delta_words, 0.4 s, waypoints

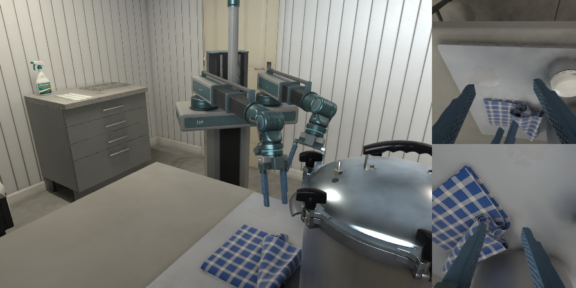R 174 482 794, 7 94 -34, 95 4 30, 48. L 285 467 953, -35 88 -32, 84 15 -52, 80. Camera 597, 0 35 94, 100 1 0

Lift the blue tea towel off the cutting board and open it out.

R left 82 up 17 near 17 tipnear 9 cw 6 tipright 5 close 6 L left 80 up 33 near 54 tipnear 17 cw 16 tipleft 3
